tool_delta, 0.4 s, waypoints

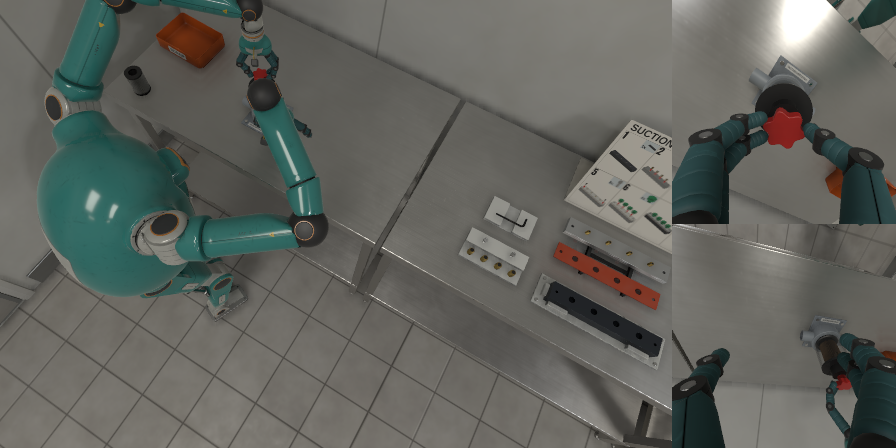R -104 932 667, 9 94 33, -96 -1 28, 122, tips 0 -71 145, 12 68 146, -12 68 146. L -190 980 894, -1 100 0, -100 -1 -2, 38, tips 0 29 145, 12 -26 146, -12 -25 145. Base. Camera 2088, 4 92 38, 100 -4 0

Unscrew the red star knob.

R500500500500500500501t500501499i500500500m500500500 L500499501500500501513t500507500i500491500m500491500 B500500500
